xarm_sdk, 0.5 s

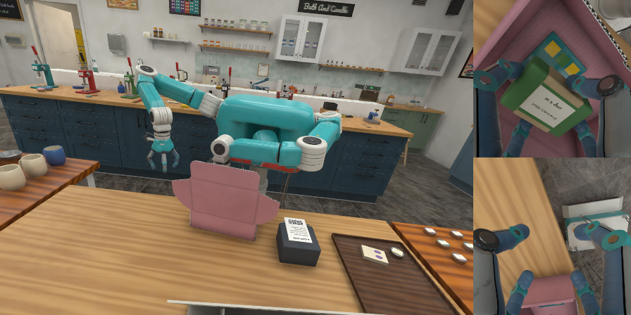R 310 -369 956, 0 0 -100, -59 81 1, 66, tips 0 -40 123, 39 0 123, 0 40 123, -40 0 123. L 361 -100 903, 0 0 -100, -100 -6 0, 51, tips 0 28 122, 46 0 123, 0 -36 123, -42 0 123. Base. Camera 1019 99 1387, -89 -20 -41, -26 96 9
right.set_servo_cartesian([310.0, -369.5, 956.0, 179.7, 0.0, -143.9])
right.set_gripper_position(448)
right.move_thumb(0.0, -39.8, 123.2)
right.move_index(39.2, 0.0, 123.3)
right.move_middle(0.0, 40.0, 123.2)
right.move_ring(-40.0, 0.0, 123.4)
left.set_servo_cartesian([360.9, -100.0, 903.0, 179.8, 0.0, -86.5])
left.set_gripper_position(345)
left.move_thumb(0.0, 28.4, 122.4)
left.move_index(46.1, 0.0, 123.2)
left.move_middle(0.0, -36.1, 122.6)
left.move_ring(-41.9, 0.0, 123.1)
base.move(0.0, 0.0, 0.0)

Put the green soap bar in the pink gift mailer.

right.set_servo_cartesian([309.9, -369.2, 956.2, 179.7, 0.0, -143.9])
right.move_thumb(0.0, -39.4, 123.1)
right.move_index(38.8, 0.0, 123.2)
right.move_middle(0.0, 39.3, 123.2)
right.move_ring(-39.4, 0.0, 123.4)
left.set_servo_cartesian([361.2, -100.4, 851.6, 179.9, -0.1, -86.5])
left.set_gripper_position(248)
left.move_thumb(0.0, 21.1, 120.2)
left.move_index(27.0, 4.0, 120.2)
left.move_middle(0.0, -20.1, 118.6)
left.move_ring(-23.9, 4.0, 119.1)
base.move(-0.2, 0.0, 0.0)
